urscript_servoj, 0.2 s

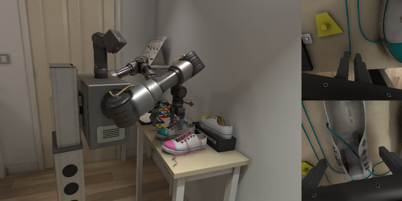R joints 118 -5 -120 91 -57 27 15, 505 7 77, 0 0 -100, -14 -99 0, 110. L joints 111 18 -110 125 -68 8 169, 417 130 50, 1 0 -100, -44 -90 0, 12. Torso joints 610. Base. Camera -154 -898 507, 45 86 -25, 89 -46 4
servoj([2.0508, -0.0907, -2.0927, 1.5889, -0.9959, 0.4706, 0.2553]) # right
rq_move(0) # right
servoj([1.9334, 0.3227, -1.9182, 2.1855, -1.1900, 0.1471, 2.9516]) # left
rq_move(228) # left
set_torso([0.610])
set_base([0.000, 0.000, 0.0000])

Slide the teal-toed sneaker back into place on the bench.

servoj([2.0091, -0.1008, -2.1274, 1.5988, -0.9567, 0.4191, 0.2724]) # right
servoj([1.9372, 0.3234, -1.9159, 2.1869, -1.1907, 0.1516, 2.9530]) # left
set_torso([0.608])
set_base([0.000, 0.000, 0.0001])
